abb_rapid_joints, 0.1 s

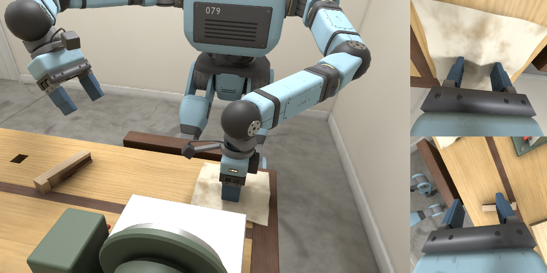R joints 91 38 -90 72 114 -67 134, 760 -236 1052, 14 53 -84, 97 -26 0, 64. L joints 77 11 -84 54 78 -85 131, 764 97 883, 0 0 -100, -100 2 0, 55. Torso joints 269. Camera 1216 106 1322, -81 -14 -57, -19 98 4
T_ROB_R: MoveAbsJ [90.9,38.4,-90.0,71.7,113.9,-66.8,133.6], vmax, fine, tool0;
T_ROB_R: g_MoveTo 63.7;
T_ROB_L: MoveAbsJ [77.1,11.4,-84.1,53.5,77.9,-85.2,131.1], vmax, fine, tool0;
T_ROB_L: g_MoveTo 54.6;
Set_torso [269.4];

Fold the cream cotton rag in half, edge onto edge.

T_ROB_R: MoveAbsJ [90.9,38.3,-90.0,71.5,113.9,-66.9,133.5], vmax, fine, tool0;
T_ROB_L: MoveAbsJ [76.8,11.6,-84.2,53.5,77.7,-84.9,130.9], vmax, fine, tool0;
T_ROB_L: g_MoveTo 49.0;
